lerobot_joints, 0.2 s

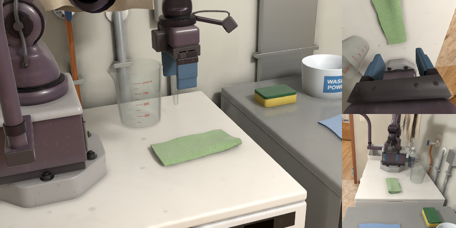R joints 6 13 -3 134 2 34 -13, 275 -41 1034, 0 1 -100, 4 -100 -1, 70. Camera 23 -843 1331, 25 88 -41, 95 -30 -5
{"j1.pos": 6.3, "j2.pos": 12.5, "j3.pos": -2.8, "j4.pos": 134.3, "j5.pos": 2.4, "j6.pos": 33.5, "j7.pos": -13.2, "grip.pos": 74}

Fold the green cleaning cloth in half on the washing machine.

{"done": true}
